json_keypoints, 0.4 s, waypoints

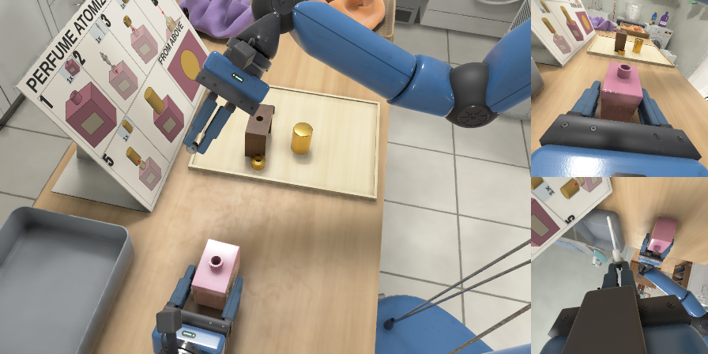R 621 -18 195, 30 73 -61, -89 -2 -46, 11. L 551 120 43, 5 -97 -24, -100 -5 0, 65. Base. Camera 423 382 703, 13 -58 -80, -96 -29 5
{"right": {"points": [585.6, -105.6, 268.6, 634.8, -17.1, 202.4, 607.7, -17.9, 188.3]}, "left": {"points": [545.5, 236.6, 72.4, 508.4, 118.3, 43.5, 593.5, 122.3, 43.4]}, "base": [0.0, 0.0, 0.000]}

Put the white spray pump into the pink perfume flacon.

{"right": {"points": [554.5, -75.2, 238.9, 609.3, 24.1, 197.1, 583.4, 28.9, 184.5]}, "left": {"points": [545.0, 236.6, 72.8, 512.4, 118.5, 43.6, 588.4, 122.1, 43.4]}, "base": [0.2, -0.1, 0.000]}
